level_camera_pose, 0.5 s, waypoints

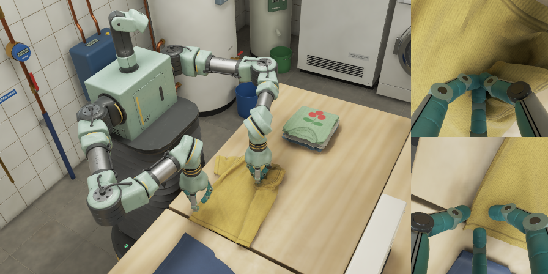R -127 1051 884, 0 100 0, 81 0 -59, 26, tips 0 -21 147, 18 11 147, -18 11 147. L 88 1076 1001, 0 100 0, 94 0 35, 0, tips 0 7 148, 4 -4 147, -9 -6 149. Base. Camera 1900, -6 65 75, 100 9 0
R468763471500600500581500441026t500500500i500500500m500500500 L522769500500600500594500535000t500500500i500500500m500500500 B500500500

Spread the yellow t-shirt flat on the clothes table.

L521766501t500489495i492506494m513509493
